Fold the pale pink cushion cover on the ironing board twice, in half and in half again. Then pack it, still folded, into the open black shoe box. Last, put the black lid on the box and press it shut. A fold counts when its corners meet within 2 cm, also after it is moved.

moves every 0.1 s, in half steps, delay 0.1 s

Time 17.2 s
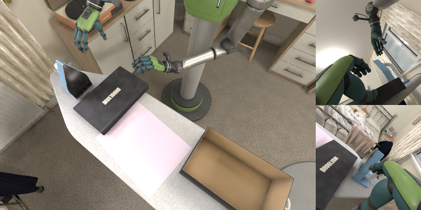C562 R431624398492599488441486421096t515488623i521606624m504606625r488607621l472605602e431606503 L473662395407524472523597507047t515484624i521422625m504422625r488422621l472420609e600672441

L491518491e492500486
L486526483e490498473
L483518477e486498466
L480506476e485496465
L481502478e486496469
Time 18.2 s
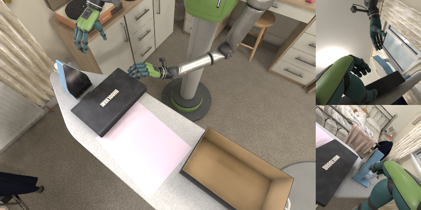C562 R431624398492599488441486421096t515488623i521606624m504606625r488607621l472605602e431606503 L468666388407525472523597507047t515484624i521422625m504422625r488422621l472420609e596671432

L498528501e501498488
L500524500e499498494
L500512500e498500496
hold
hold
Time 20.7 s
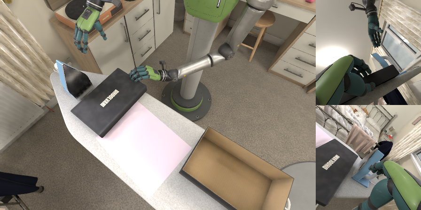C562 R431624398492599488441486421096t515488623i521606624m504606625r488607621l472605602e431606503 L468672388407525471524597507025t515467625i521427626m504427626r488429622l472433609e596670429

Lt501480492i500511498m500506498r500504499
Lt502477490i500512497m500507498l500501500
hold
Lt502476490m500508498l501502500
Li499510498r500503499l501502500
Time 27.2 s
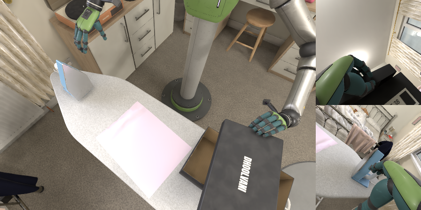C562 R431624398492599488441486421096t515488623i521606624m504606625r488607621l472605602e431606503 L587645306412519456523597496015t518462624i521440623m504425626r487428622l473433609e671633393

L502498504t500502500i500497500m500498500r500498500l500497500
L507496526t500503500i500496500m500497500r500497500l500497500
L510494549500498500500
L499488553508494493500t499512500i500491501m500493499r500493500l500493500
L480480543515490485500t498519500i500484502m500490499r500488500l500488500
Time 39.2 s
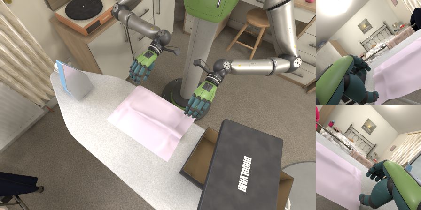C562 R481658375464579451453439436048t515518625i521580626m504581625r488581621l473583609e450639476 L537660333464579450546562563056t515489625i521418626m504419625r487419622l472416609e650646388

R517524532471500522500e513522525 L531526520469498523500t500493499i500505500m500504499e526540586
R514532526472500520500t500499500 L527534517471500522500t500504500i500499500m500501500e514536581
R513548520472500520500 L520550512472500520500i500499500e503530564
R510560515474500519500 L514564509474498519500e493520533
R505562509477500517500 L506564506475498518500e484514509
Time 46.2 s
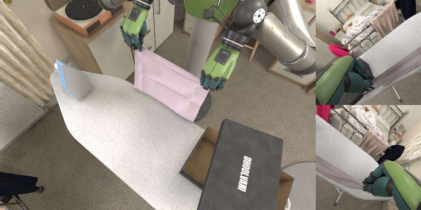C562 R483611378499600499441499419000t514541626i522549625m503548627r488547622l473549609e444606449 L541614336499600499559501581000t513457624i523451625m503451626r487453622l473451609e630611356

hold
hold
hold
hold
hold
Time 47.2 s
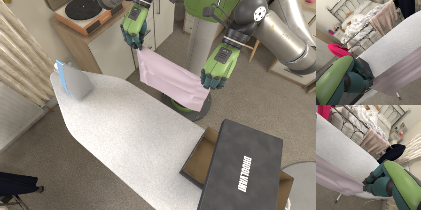C562 R483611379500600500441500419000t514541626i522549625m503548627r488547622l473549609e444606449 L542614336500600500559500580000t513457624i523451625m503451626r487453622l473451609e629610356

hold
hold
hold
hold
hold
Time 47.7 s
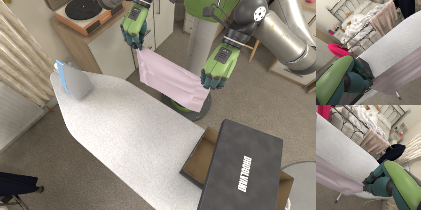C562 R483611379500600500441500419000t514541626i522549625m503548627r488547622l473549609e444606449 L542614336500600500559500580000t513457624i523451625m503451626r487453622l473451609e629610356

hold
hold
hold
hold
hold
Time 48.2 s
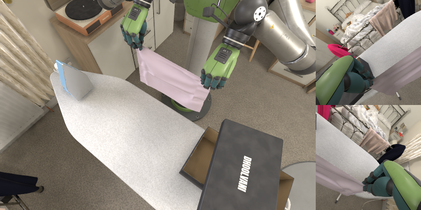C562 R483611379500600500441500419000t514541626i522549625m503548627r488547622l473549609e444606449 L542614336500600500559500580000t513457624i523451625m503451626r487453622l473451609e629610356

hold
hold
hold
hold
hold
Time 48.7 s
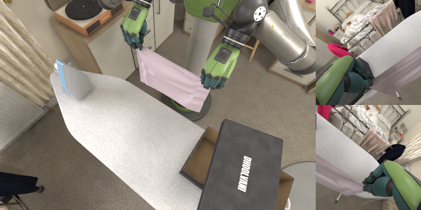C562 R483611379500600500441500419000t514541626i522549625m503548627r488547622l473549609e444606449 L542614336500600500559500580000t513457624i523451625m503451626r487453622l473451609e629610356

hold
hold
hold
hold
hold
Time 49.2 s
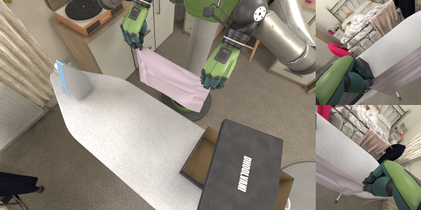C562 R483611379500600500441500419000t514541626i522549625m503548627r488547622l473549609e444606449 L542614336500600500559500580000t513457624i523451625m503451626r487453622l473451609e629610356

hold
hold
hold
hold
hold
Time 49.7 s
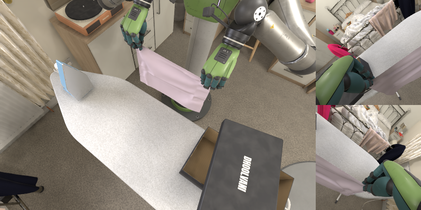C562 R483611379500600500441500419000t514541626i522549625m503548627r488547622l473549609e444606449 L542614336500600500559500580000t513457624i523451625m503451626r487453622l473451609e629610356

hold
hold
hold
hold
hold
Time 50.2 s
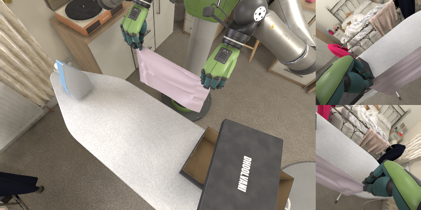C562 R483611379500600500441500419000t514541626i522549625m503548627r488547622l473549609e444606449 L542614336500600500559500580000t513457624i523451625m503451626r487453622l473451609e629610356

hold
hold
hold
hold
hold
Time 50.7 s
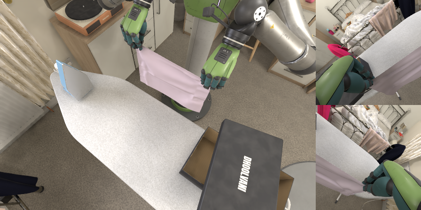C562 R483611379500600500441500419000t514541626i522549625m503548627r488547622l473549609e444606449 L542614336500600500559500580000t513457624i523451625m503451626r487453622l473451609e629610356

hold
hold
hold
hold
hold
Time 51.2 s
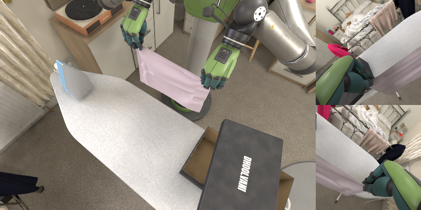C562 R483611379500600500441500419000t514541626i522549625m503548627r488547622l473549609e444606449 L542614336500600500559500580000t513457624i523451625m503451626r487453622l473451609e629610356

hold
hold
hold
hold
hold
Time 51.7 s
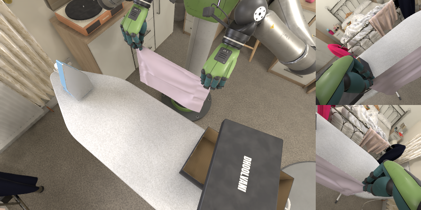C562 R483611379500600500441500419000t514541626i522549625m503548627r488547622l473549609e444606449 L542614336500600500559500580000t513457624i523451625m503451626r487453622l473451609e629610356

hold
hold
hold
hold
hold
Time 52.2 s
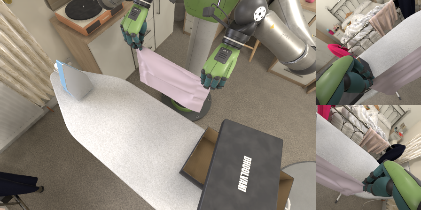C562 R483611379500600500441500419000t514541626i522549625m503548627r488547622l473549609e444606449 L542614336500600500559500580000t513457624i523451625m503451626r487453622l473451609e629610356

hold
hold
hold
hold
hold
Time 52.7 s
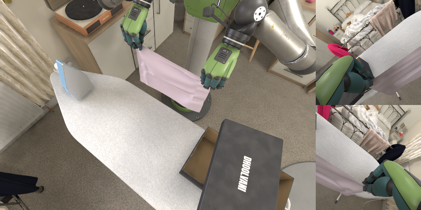C562 R483611379500600500441500419000t514541626i522549625m503548627r488547622l473549609e444606449 L542614336500600500559500580000t513457624i523451625m503451626r487453622l473451609e629610356

hold
hold
hold
R502526499e490494515 L498526501
R504554498e480488527 L496552502
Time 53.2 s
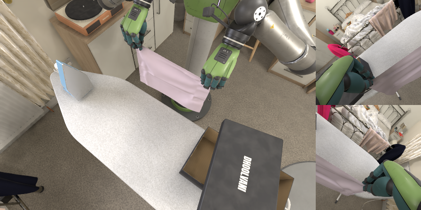C562 R483611379500600500441500419000t514541626i522549625m503548627r488547622l473549609e444606449 L542614336500600500559500580000t513457624i523451625m503451626r487453622l473451609e629610356

R501568497e480496531 L496568500
R499568494e490514524 L494570497
R486554478503500496500e499518512 L481554478504500498500
R471538459504500495500 L469538460505500497500
R465522453506500494500 L464520454505500497500
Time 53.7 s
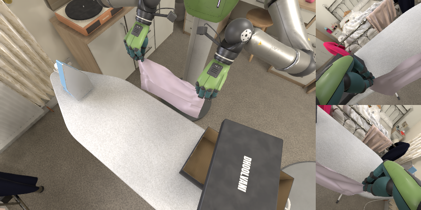C562 R482627376501600501441501419000t514541626i522549625m503548627r488547622l473549609e441607455 L540629334501600501559499580000t513457624i523452625m503451626r487453622l473451609e631617359

R469512460505500497500 L471510459505500497500
R482504475502500499500 L482504475
hold
hold
hold
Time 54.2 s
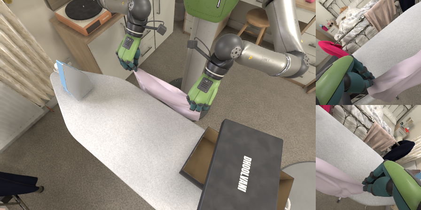C562 R476630368503600504441505419000t514541626i522549625m503548627r488547622l473549609e442607453 L533633326503600504559495580000t513457624i523452625m503450626r487453622l473451609e624617358

hold
hold
hold
hold
hold
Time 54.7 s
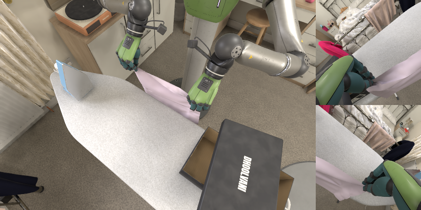C562 R476630368503600504441505419000t514541626i522549625m503548627r488547622l473549609e442607453 L533633326503600504559495580000t513457624i523452625m503450626r487453622l473451609e624617358

hold
hold
hold
hold
hold
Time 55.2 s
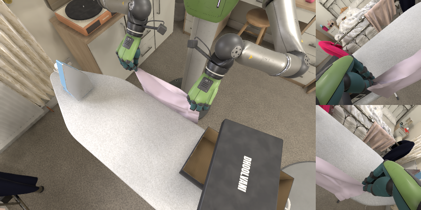C562 R476630368503600504441505419000t514541626i522549625m503548627r488547622l473549609e442607453 L533633326503600504559495580000t513457624i523452625m503450626r487453622l473451609e624617358

hold
hold
hold
hold
hold
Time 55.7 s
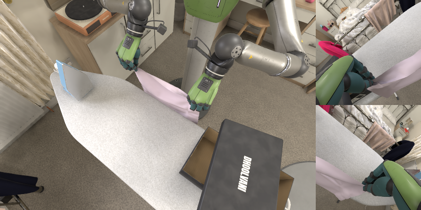C562 R476630368503600504441505419000t514541626i522549625m503549627r488547622l473549609e442607453 L533633326503600504559495580000t513457624i523452625m503450626r487453622l473451609e624617358

hold
hold
hold
hold
hold
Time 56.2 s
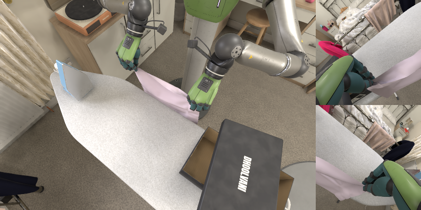C562 R476630368503600504441505419000t514541626i522549625m503549627r488547622l473549609e442607453 L533633326503600504559495580000t513457624i523452625m503450626r487453622l473451609e624617358

hold
hold
hold
hold
hold
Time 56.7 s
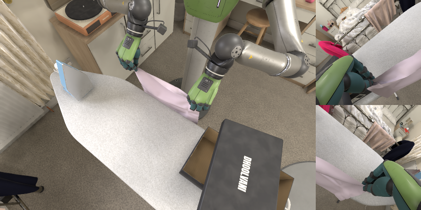C562 R476630368503600504441505419000t514541626i522549625m503549627r488547622l473549609e442607453 L533633326503600504559495580000t513457624i523452625m503450626r487453622l473451609e624617358

hold
hold
hold
hold
hold
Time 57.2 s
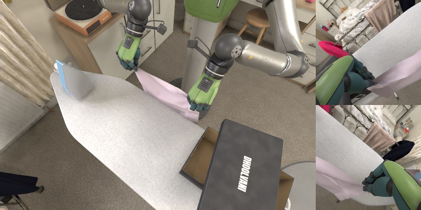C562 R476630368503600504441505419000t514541626i522549625m503549627r488547622l473549609e442607453 L533633326503600504559495580000t513457624i523452625m503450626r487453622l473451609e624617358

hold
hold
hold
R486514483 L485512481
R473526462 L470526462
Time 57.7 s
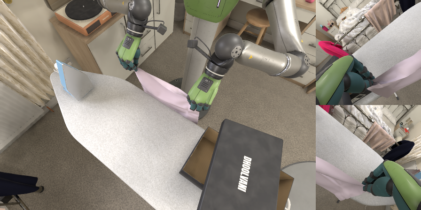C562 R476630368503600504441505419000t514541626i522549625m503549627r488547622l473549609e442607453 L533633326503600504559495580000t513457624i523452625m503450626r487453622l473451609e624617358

R463538447 L460536447
R460540442 L458540443
R457542441502500499500 L457542441502500499500
R457544441504500495500 L456544440504500495500
R461546444504500495500e519500472 L458542443504500495500
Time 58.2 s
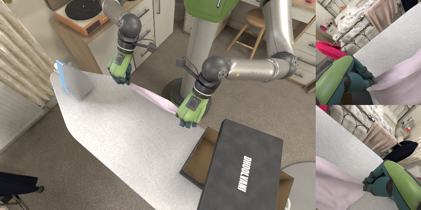C562 R468638357503600505441506419000t514541626i522549625m503549627r488547622l473549609e446610449 L525641315503600505559494580000t513457624i523452625m503450626r487453622l473451609e613618358

R464544449504500498500 L461542448504500498500
R467540456502500499500 L467542456
R477534467 L475534466
R488520482 L485520481
hold
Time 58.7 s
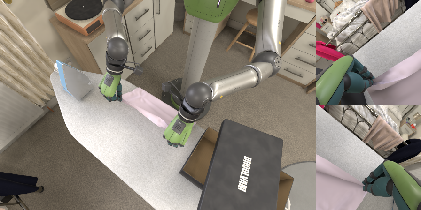C562 R458650343506599509441511420000t514541626i522549625m503549627r488547622l473549609e451610441 L515653300506599508559490580000t513457624i523452625m503450626r487453622l473451609e599617358

hold
hold
hold
hold
hold
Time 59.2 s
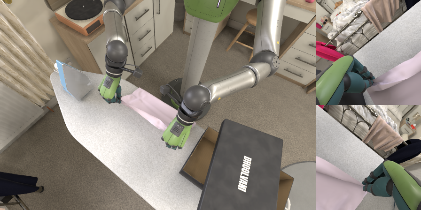C562 R457651342506599508441510420000t514541626i522549625m503549627r488547622l473549609e452611441 L514654300506600508559490580000t513457624i523452625m503450626r487453622l473451609e598617358

hold
hold
R492502489 L496500497
R484506479 L494502494
R482506475 L493502490
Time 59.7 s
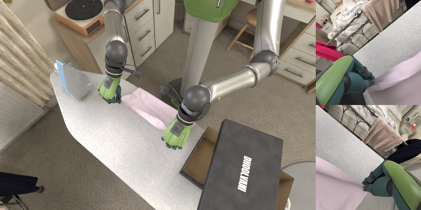C562 R456651341506599508441510420000t514541626i522549625m503549627r488547622l473549609e452611441 L514654299506600508559490580000t513457624i523452625m503450626r487453622l473451609e598617358

R483504477 L493502492
R490502485 L495500496
hold
hold
hold
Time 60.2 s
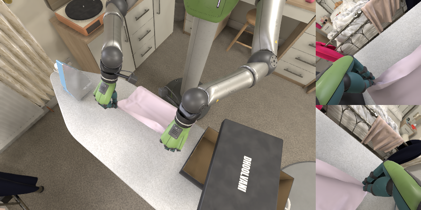C562 R453652336506599508441510420000t514541626i522549625m503549627r488547622l473549609e455610437 L513654298506600508559490580000t513457624i523452625m503450626r487453622l473451609e596616358

hold
R493502492 L493502492
R487504484 L489504483
R491502487 L491502487
R501498497 L497498499
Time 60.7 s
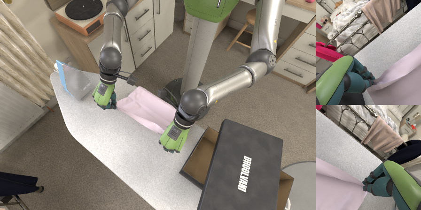C562 R452652335506599508441510420000t514541626i522549625m503549627r488547622l473549609e456609436 L512654297506600508559490580000t513457624i523452625m503450626r487453622l473451609e593615359

R512480514 L511480517
R522462532 L526464531
R532452546496500502500 L535458545496500502500e563506491
R537458553494500506500 L538464550491500505500
R536474551486500512500e465506549 L535478547483500511500
